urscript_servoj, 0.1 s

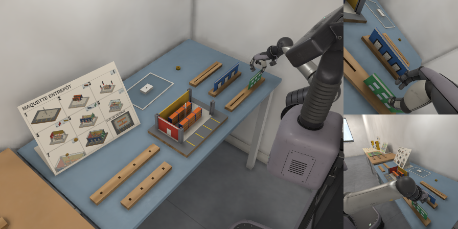R joints 140 124 62 81 -103 -67 -24, 302 -620 839, 0 0 -100, 96 -27 0, 26, tips 13 20 104, 20 59 106, 5 59 106, -9 34 55. Torso joints 713. Base. Camera 117 744 1809, 31 -65 -69, -91 -42 -1
servoj([2.4372, 2.1568, 1.0770, 1.4220, -1.7997, -1.1631, -0.4238])
rq_move(172)
set_thumb([0.013, 0.020, 0.104])
set_index([0.020, 0.059, 0.106])
set_middle([0.005, 0.059, 0.106])
set_ring([-0.009, 0.034, 0.055])
set_torso([0.713])
set_base([0.000, 0.000, 0.0000])

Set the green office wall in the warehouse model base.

servoj([2.4403, 2.1643, 1.0595, 1.4153, -1.7985, -1.1451, -0.4332])
rq_move(196)
set_thumb([0.013, 0.025, 0.104])
set_index([0.020, 0.053, 0.106])
set_middle([0.005, 0.053, 0.106])
set_base([0.000, 0.000, 0.0002])
